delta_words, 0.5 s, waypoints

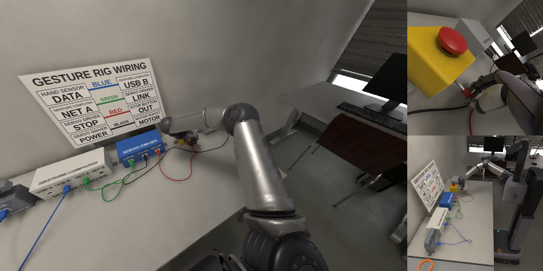R -66 512 479, -3 100 4, 85 0 53, 8, tips 13 29 104, 19 50 105, 4 49 104, -8 37 47. Base. Camera 559, 0 69 72, 100 0 0

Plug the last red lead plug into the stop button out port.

R left 3 up 1 away 5 close 8t501517494i498492497m500491496r500500500 B500500500
